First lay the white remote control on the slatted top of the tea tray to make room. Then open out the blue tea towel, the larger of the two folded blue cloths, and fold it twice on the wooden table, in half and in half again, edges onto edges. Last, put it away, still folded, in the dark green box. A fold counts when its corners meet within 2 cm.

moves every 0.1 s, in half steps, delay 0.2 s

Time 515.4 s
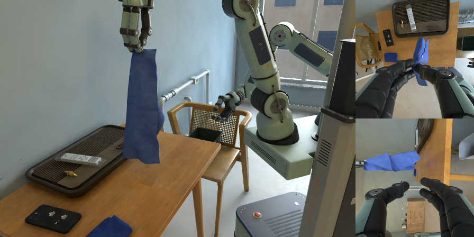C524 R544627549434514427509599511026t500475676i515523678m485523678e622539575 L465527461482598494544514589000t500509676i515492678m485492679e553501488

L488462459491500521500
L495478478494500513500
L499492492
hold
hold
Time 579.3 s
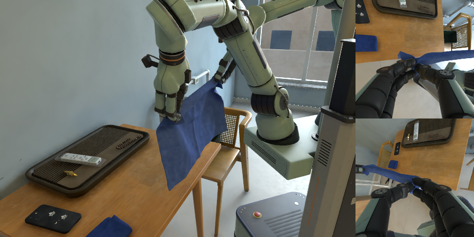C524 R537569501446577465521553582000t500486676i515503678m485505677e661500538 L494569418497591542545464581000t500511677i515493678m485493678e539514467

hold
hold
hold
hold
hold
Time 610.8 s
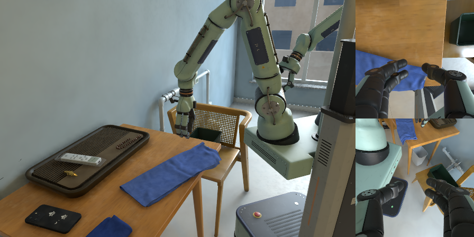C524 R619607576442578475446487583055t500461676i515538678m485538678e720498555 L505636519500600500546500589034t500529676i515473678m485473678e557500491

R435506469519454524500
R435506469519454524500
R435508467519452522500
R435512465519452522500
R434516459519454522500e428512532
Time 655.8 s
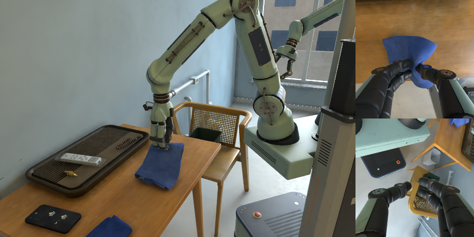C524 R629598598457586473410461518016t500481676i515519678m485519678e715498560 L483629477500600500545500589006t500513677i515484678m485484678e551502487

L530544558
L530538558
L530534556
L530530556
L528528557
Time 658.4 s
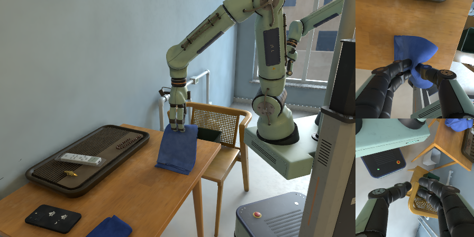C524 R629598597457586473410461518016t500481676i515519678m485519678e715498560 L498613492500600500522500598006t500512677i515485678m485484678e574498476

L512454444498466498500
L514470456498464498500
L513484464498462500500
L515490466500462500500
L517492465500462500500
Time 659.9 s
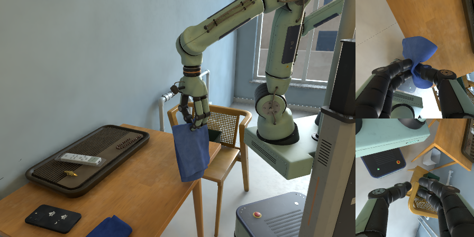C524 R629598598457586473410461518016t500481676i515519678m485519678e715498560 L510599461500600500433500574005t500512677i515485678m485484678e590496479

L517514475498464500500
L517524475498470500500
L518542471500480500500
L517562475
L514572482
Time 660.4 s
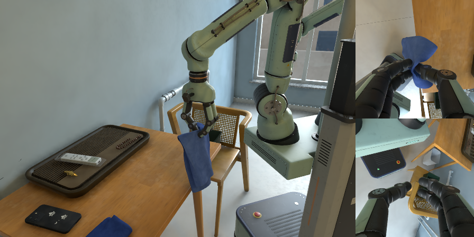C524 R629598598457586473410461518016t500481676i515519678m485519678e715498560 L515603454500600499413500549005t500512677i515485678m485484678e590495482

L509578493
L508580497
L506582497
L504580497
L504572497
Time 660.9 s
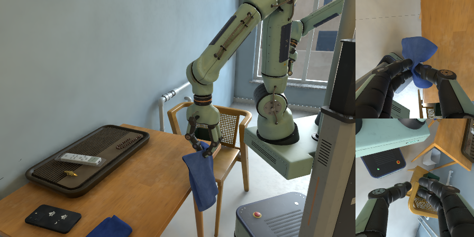C524 R629598598457586473410461518016t500481676i515519678m485519678e715498560 L518622450501600500411500546005t500512677i515486678m485484678e579496481

L504558499
L504538499
L502518500
hold
hold
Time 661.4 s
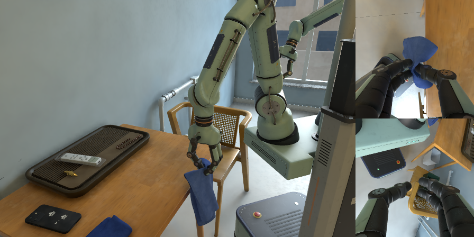C524 R629598597457586473410461518016t500481676i515519678m485519678e715498560 L519639449501600500411500546005t500512677i515485678m485484678e562499481

hold
L500498500500498500500
hold
hold
L500500500
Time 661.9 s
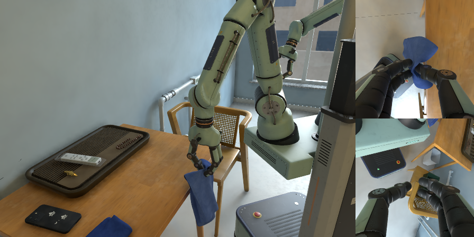C524 R629598597457586473410461518016t500481676i515519678m485519678e715498560 L519639449500600500411500545005t500512677i515486678m485484678e562499481

hold
hold
hold
hold
hold
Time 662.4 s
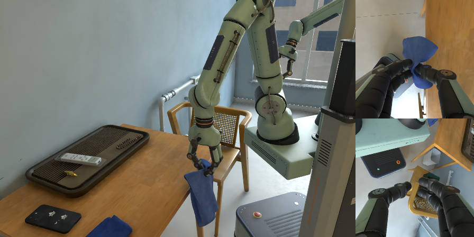C524 R629598597457586473410461518016t500481676i515519678m485519678e715498560 L519639449500600500411500545005t500512677i515486678m485484678e562499481

hold
hold
hold
L483506508
L464514517
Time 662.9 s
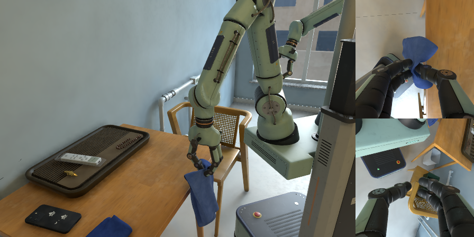C524 R629598597457586473410461518016t500481676i515519678m485519678e715498560 L519639449500600500411500545005t500512677i515486678m485484678e562499481

L453518523
L453518525
L453516525
L453514525
L449512525
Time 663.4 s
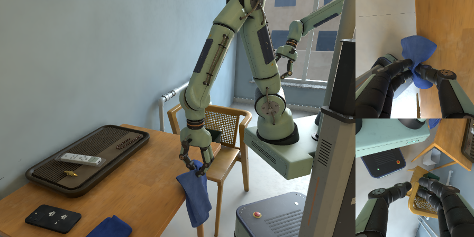C524 R629598597457586473410461518016t500481676i515519678m485519678e715498560 L509643454501600500411501545005t500512677i515486678m485484678e551502485

L447510526
L443508526
L443506528500500502500
L444504530
L444504530
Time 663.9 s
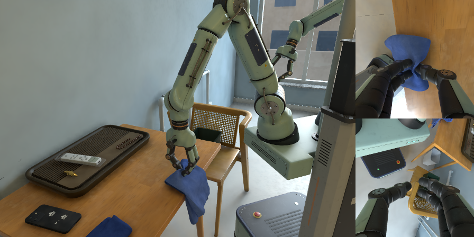C524 R629598597457586473410461518016t500481676i515519678m485519678e715498560 L495646461501600500411501545005t500512677i515485678m485484678e541507489

L442504530
L441504528
L441504528
L441504528
L442504530
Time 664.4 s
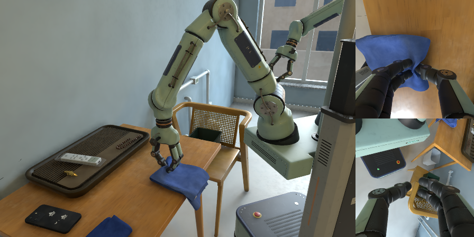C524 R629598598457586473410461518016t500481676i515519678m485519678e715498560 L482647467500600500411500545005t500512677i515486678m485484678e534510493

L443504528
L443504528
L443504528
L449504525
L461502522
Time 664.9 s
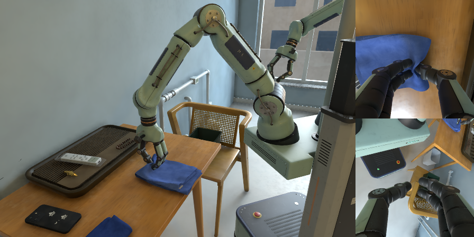C524 R629598597457586473410461518016t500481676i515519678m485519678e715498560 L465648476500600500411500545005t500512677i515486678m485485678e524518500

L478500513
hold
hold
L500500498
hold
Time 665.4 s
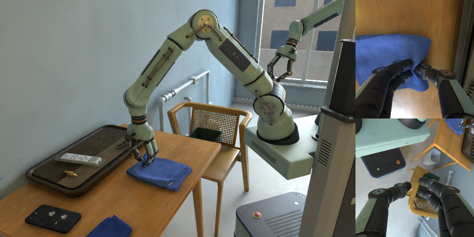C524 R629598598457586473410461518016t500481676i515519678m485519678e715498560 L458649480500600500411500545005t500512677i515486678m485485678e521520502

Lt500492496i500506497m500507497
Lt500503499i500497499m500498499
Lt500516500i500487500m500488500
Lt500519500i500485500m500485500
Lt500517500i500486500m500487500
Lt500508500i500493500m500493500
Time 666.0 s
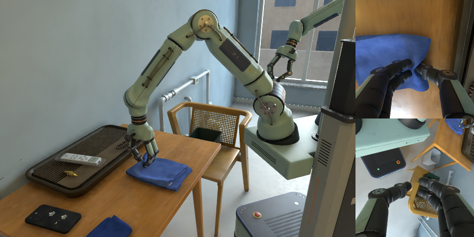C524 R629598598457586473410461518016t500481676i515519678m485519678e715498560 L458649479500600500411500545014t500517676i515482678m485481678e521520502

Lt500502500i500498500m500498500
hold
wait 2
L502476500t500497500i500503500m500503500
L504452499500502500500t500499500i500500501m500501500
L510446499500510500500t500496499i500503500m500503499
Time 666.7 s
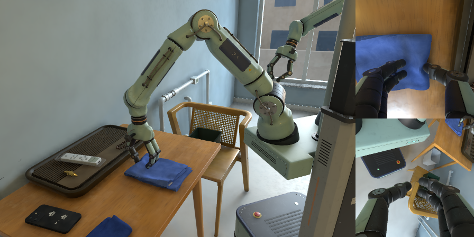C524 R629598597457586473410461518016t500481676i515519678m485519678e715498560 L458649479500600500411500545041t500532676i515469678m485469678e521520502

L516460496500518500500t500498500i500502500m500502500
L519474493500528498500m500501500
L523482491500534498500t500495499i500504499m500504499
L527486490500536498500t500499500i500501500m500501500
L527488490500536500500t500498500i500502500m500502500
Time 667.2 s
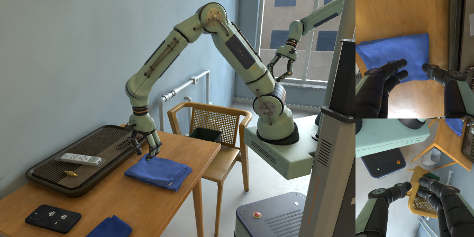C524 R629598597457586473410461518016t500481676i515519678m485519678e715498560 L462638478500600500419500559034t500529676i515472678m485472678e530513498

L527488488500538500500t500502501i500500501m500500501
L527488488500538500500
L527488490500536498500
L527488490500536498500
L529488490500536500500
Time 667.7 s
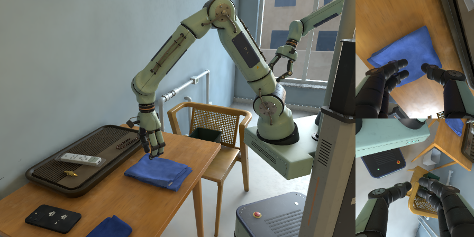C524 R629598597457586473410461518016t500481676i515519678m485519678e715498560 L468635476500600500440500580032t500528677i515474678m485474678e535510495

L527488488500538500500
L527488488500538498500
L527488488500536498500
L527488490502536500500
L527486490502536500500
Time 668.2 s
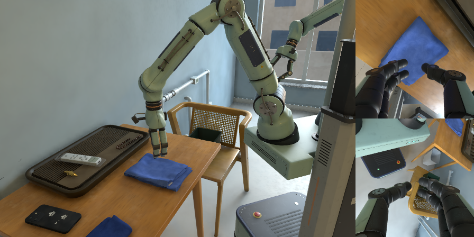C524 R629598598457586473410461518016t500481676i515519678m485519678e715498560 L476632473500600499473501596032t500528677i515474678m485474678e543506490

L527488490500536500500
L527488490500536498500
L523490491500530498500
L517492492500522500500
L508496497500512500500
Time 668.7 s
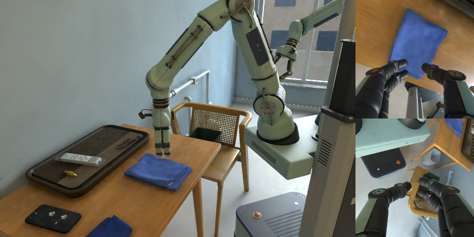C524 R629598598457586473410461518016t500481676i515519678m485519678e715498560 L482628470500600500505500600032t500528677i515474678m485474678e550503487

hold
L500500500
hold
hold
L502502502500512500500t500496500i500504500m500504500
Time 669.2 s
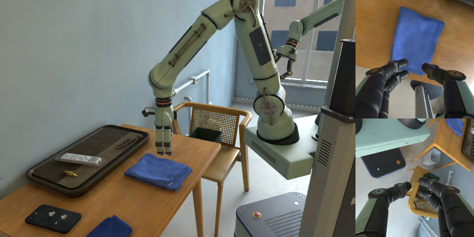C524 R629598598457586473410461518016t500481676i515519678m485519678e715498560 L484628469500600500513500599032t500528677i515474678m485474678e551502486

L505506503500524500500t500495500i500505500m500505500
L507508505500540500500t500498500i500501500m500501500
L509510507500552500500t500497499i500504499m500503499
L511512509500560500500t500499500i500502500m500502500
L511514509500562500500t500497499i500503499
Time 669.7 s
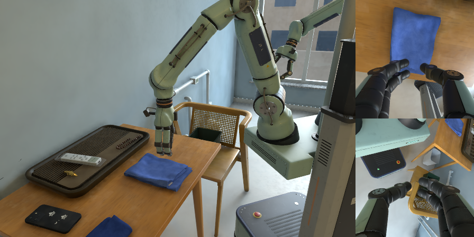C524 R629598597457586473410461518016t500481676i515519678m485519678e715498560 L485629470500600500529500596025t500524677i515477678m485477678e551502486

L511512507500562500500t500494499i500504499m500504499
L511512507500562500500t500499500i500499500m500501500
L511512509500562500500t500501501i500499500
L511514509500562500500m500499501
L511514509500562500500
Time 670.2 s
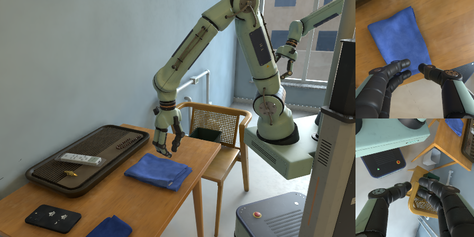C524 R629598597457586473410461518016t500481676i515519678m485519678e715498560 L488632472500600500578500562018t500520676i515480678m485480678e551502486

L511512509500562500500
L511512507500562500500
L511512507500562500500
L511512509500562500500
L511512509500562500500
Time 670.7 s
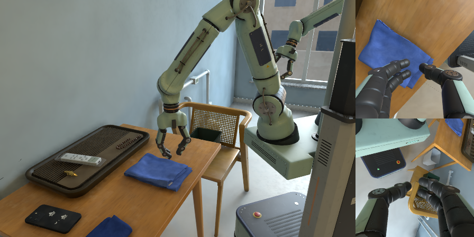C524 R629598598457586473410461518016t500481676i515519678m485519678e715498560 L491636474500600500599500511020t500522677i515479678m485479678e551502486

L511512507500558500500
L509510507500550498500
L507508505500536498500
L505504503500522500500
L502502502502510500500
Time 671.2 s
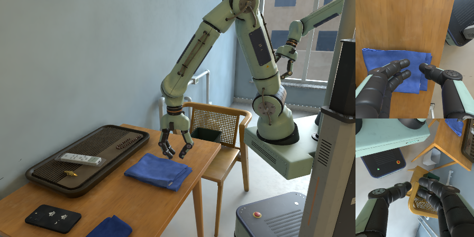C524 R629598597457586473410461518016t500481676i515519678m485519678e715498560 L493639476500600500592500461020t500522677i515479678m485479678e551502486

hold
L500500500500500500500
hold
hold
L498520498
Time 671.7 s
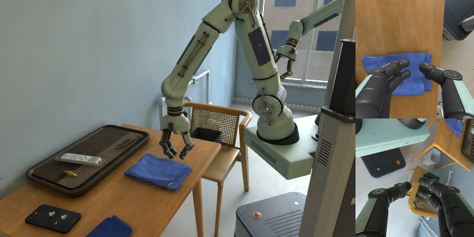C524 R629598598457586473410461518016t500481676i515519678m485519678e715498560 L494639476500600500589500455020t500522677i515479678m485479678e551502486

L498540498
L499548496
L499540496500502502500
L500524498
hold
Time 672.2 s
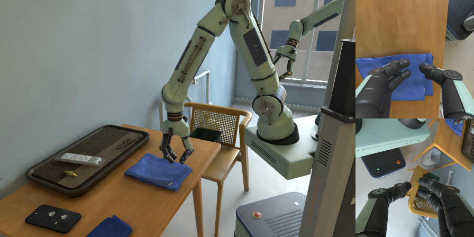C524 R629598598457586473410461518016t500481676i515519678m485519678e715498560 L494646476501600500589499455020t500522677i515479678m485479678e545505490

hold
hold
hold
hold
L500504500
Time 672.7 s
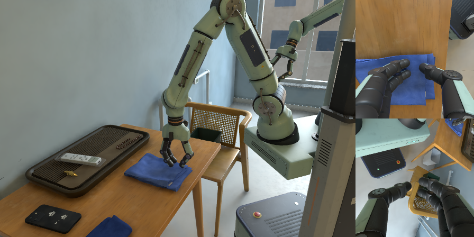C524 R629598597457586473410461518016t500481676i515519678m485519678e715498560 L493649476500600500589500454020t500522677i515479678m485479678e542506491

L500510500
L502512500
L502512500
L500512500
L500512500t500501500
L500498500i500500501m500499500
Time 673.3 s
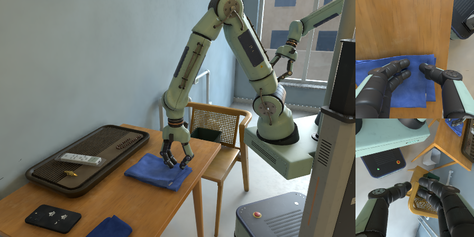C524 R629598597457586473410461518016t500481676i515519678m485519678e715498560 L494651476500600500589500454020t500522677i515479678m485480678e539507492

Lm500499500
Li500499501
Lm500499500
hold
hold
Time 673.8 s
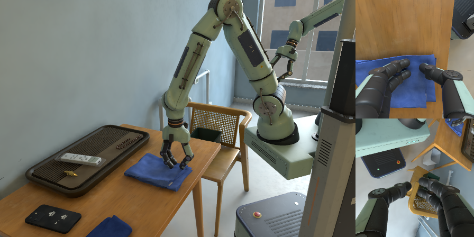C524 R629598597457586473410461518016t500481676i515519678m485519678e715498560 L493651476500600500589500454020t500522676i515480678m485480678e540507492

Lt500499500i500502500m500501500
Lt500496500i500505500m500504500
Li500505500
L500502500t500496500i500506500m500504500
Lt500495500i500506500m500505500
Li500506500
Lt500495500i500506499m500505500
Lt500495500i500507499m500505500
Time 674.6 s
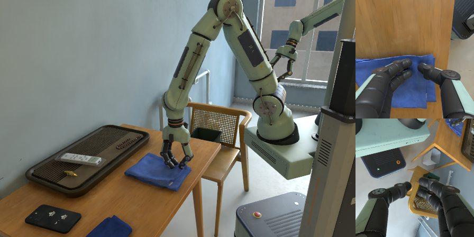C524 R629598598457586473410461518016t500481676i515519678m485519678e715498560 L493651476500600500589500454011t500518677i515485679m485483678e540507492

Lt500494500m500505500
Lt500494500i500506500m500506500
Lt500496499i500506500m500507499
Lt500499499m500508499
Lm500508499
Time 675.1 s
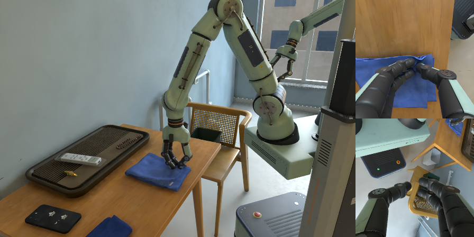C524 R629598598457586473410461518016t500481676i515519678m485519678e715498560 L493651476500600500589500454001t500513678i515492679m485487679e540507492

Lt500496498m500503498
Lt500492497i500506497m500505497
Lt500488496i500508496m500508496
L502502500t500487495i500510495m500509496
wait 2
L500490498
L499480496
